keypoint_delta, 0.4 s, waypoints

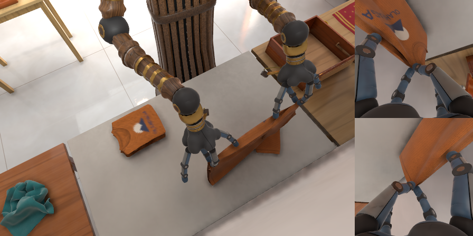R 63 837 214, 28 86 -42, 48 -50 -72, 0, tips 0 -8 179, 115 0 177, -1 11 179, -116 0 177. L 424 837 456, 28 87 -42, -48 50 72, 0, tips 0 8 179, 115 0 177, 0 -11 180, -115 0 177. Base. Camera 1855, -7 90 42, 100 7 0

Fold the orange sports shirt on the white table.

R483537534499500501499500501t500524484i501500500m500466475r500500500 L482537534t500476483i500500500m500534474r500500500
